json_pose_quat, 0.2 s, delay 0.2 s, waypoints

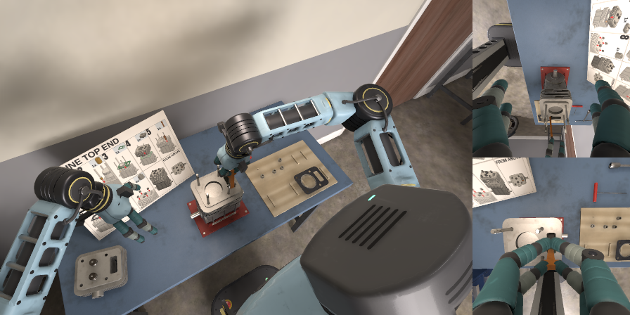R 439 -21 284, 22 0 -98, 1 -100 1, 0, tips 18 -6 130, 19 6 130, -19 11 131, -19 -11 130. L 415 257 304, 0 -31 -95, 100 1 -1, 112, tips 19 67 131, 19 -66 131, -19 -66 131, -19 66 131. Base. Camera 117 174 923, 45 -30 -84, -48 -88 6
{"right": {"position": [0.439, -0.021, 0.284], "rotation": [0.003, 0.994, 0.005, 0.111], "gripper": 0.000, "thumb": [0.018, -0.006, 0.130], "index": [0.019, 0.006, 0.130], "middle": [-0.019, 0.011, 0.131], "ring": [-0.019, -0.011, 0.130]}, "left": {"position": [0.415, 0.257, 0.304], "rotation": [0.109, 0.695, 0.702, -0.112], "gripper": 0.112, "thumb": [0.019, 0.067, 0.131], "index": [0.019, -0.066, 0.131], "middle": [-0.019, -0.066, 0.131], "ring": [-0.019, 0.066, 0.131]}, "base": [0.000, 0.000, 0.000]}

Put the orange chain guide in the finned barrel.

{"right": {"position": [0.440, -0.020, 0.255], "rotation": [0.000, 1.000, 0.005, 0.001], "thumb": [0.018, -0.003, 0.129], "index": [0.019, 0.000, 0.128], "middle": [-0.019, 0.004, 0.128], "ring": [-0.019, -0.005, 0.127]}, "left": {"gripper": 0.111}, "base": [0.000, 0.000, -0.001]}
